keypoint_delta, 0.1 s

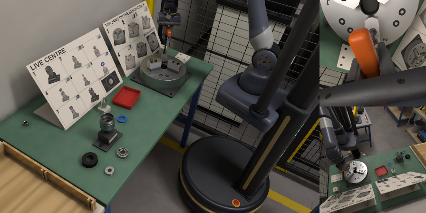R 107 641 1244, 1 100 0, -99 1 -16, 20. Base. Camera 863, 7 67 74, 99 -11 0

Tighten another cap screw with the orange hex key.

R501500501476500503519499495 B500500500
